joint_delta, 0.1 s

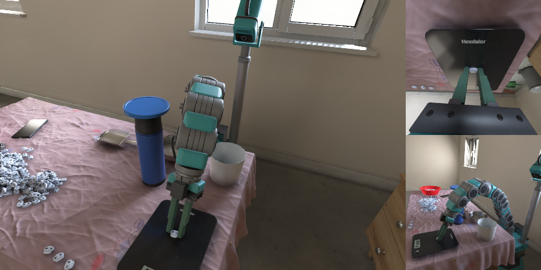R joints -4 13 -9 8 4 29 24, 728 179 32, 41 -4 -91, 11 99 0, 21. Torso joints 180. Camera 1028 342 526, -80 -28 -54, -35 93 4

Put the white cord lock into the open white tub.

R500500500500500500499494
